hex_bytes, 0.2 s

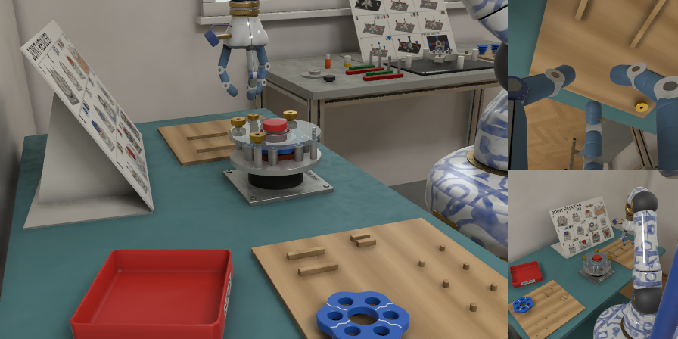R -22 246 1105, 0 100 0, -27 0 96, 40, tips 0 -28 146, 24 13 146, -24 14 147. Base. Camera 361, -1 36 93, 100 3 0

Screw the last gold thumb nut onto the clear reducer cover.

703A5B8D880D7EC453B8F800800800800800800800800800800800800
